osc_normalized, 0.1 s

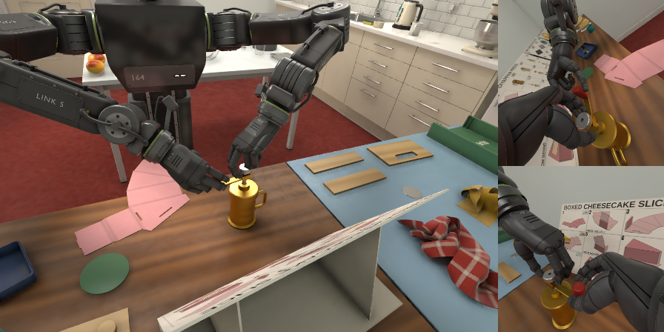R 524 66 957, -23 67 -71, 95 32 0, 24, tips 13 21 104, 20 58 106, 5 57 105, -8 34 56, -18 33 50. L 514 131 959, -1 3 -100, -35 94 3, 32, tips 13 -18 105, 20 -62 106, 5 -63 105, -8 -34 49, -18 -34 45. Base. Camera 957 -46 1316, -74 31 -59, 34 94 7

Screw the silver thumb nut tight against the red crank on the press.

[0.000, 0.000, 0.000, 0.000, 0.000, 0.000, 0.40, 0.000, 0.000, 0.000, 0.000, 0.000, 0.000, 0.000, 0.000, 0.000, 0.000, 0.000, 0.000, 0.000, 0.000, 0.000, -0.003, -0.004, -0.001, -0.007, 0.006, 0.264, 0.13, 0.000, 0.000, 0.000, -0.002, 0.008, 0.005, 0.000, 0.016, 0.000, 0.000, 0.000, 0.000, 0.000, 0.000, 0.000, 0.000, 0.000, 0.000]
